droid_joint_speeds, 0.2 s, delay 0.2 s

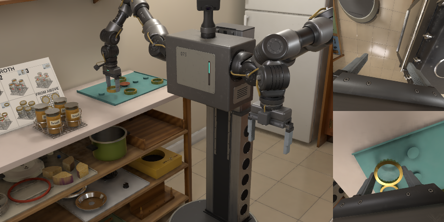R joints 28 130 -83 124 -34 8 -87, 100 -635 61, 0 0 -100, -4 -100 0, 71. L joints -10 125 11 117 -72 30 128, 375 510 228, 0 0 -100, 0 100 0, 110. Torso joints 691. Base. Camera 1330 1071 801, -63 -67 -39, -71 70 -4

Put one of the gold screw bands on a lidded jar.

[0.00, 0.02, 0.01, 0.02, 0.00, 0.00, 0.01, 0.46, 0.01, -0.01, -0.01, -0.01, 0.00, 0.00, -0.01, 0.00, 0.000, 0.000, 0.000, 0.00]
